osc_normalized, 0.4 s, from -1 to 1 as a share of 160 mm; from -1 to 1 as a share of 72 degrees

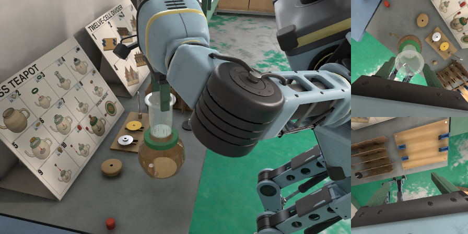R 434 -342 1073, 0 0 -100, 0 -100 0, 110. L 456 247 1037, 0 0 -100, 50 -87 0, 73. Base. Camera 283 830 1409, 19 -79 -58, -97 -23 0

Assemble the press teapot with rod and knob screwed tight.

[0.000, 0.000, 0.000, 0.000, 0.000, 0.000, -1.00, 0.002, 0.000, -0.206, 0.000, 0.000, 0.000, -0.21, 0.000, 0.000, 0.000]
